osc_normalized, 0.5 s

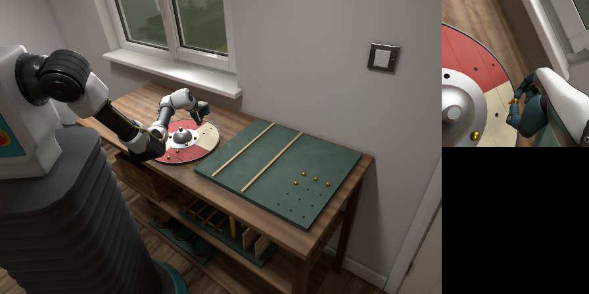R 524 -415 64, 2 -22 -98, 98 -17 6, 3, tips 18 33 107, 18 57 108, 7 45 63, -10 43 56, -22 41 51. Base. Camera -663 -584 814, 79 7 -60, 0 -99 -11

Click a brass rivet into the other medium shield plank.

[0.288, 0.417, -0.141, 0.002, -0.003, 0.225, 0.99, 0.000, 0.000, 0.000, 0.000, 0.000, 0.000, 0.000, 0.000, 0.000, 0.000, 0.000, 0.000, 0.000, 0.000, 0.000, 0.000, 0.000, 0.000]
